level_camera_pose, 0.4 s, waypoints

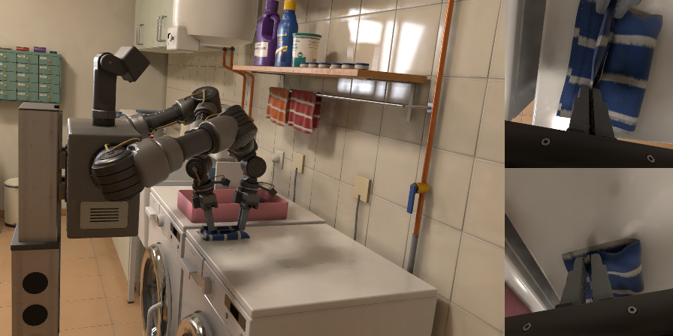R 4 497 1609, -12 99 -9, 35 -4 -94, 8. L -96 498 1572, 24 97 3, 35 -6 -93, 3. Base. Camera 1375, 2 18 98, 100 -8 0
R501624652488599491535496406008 L476624643524597503535494407003 B500500500

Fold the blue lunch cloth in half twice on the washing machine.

R501625653489599492535496406004 L475625644525597502535493407005
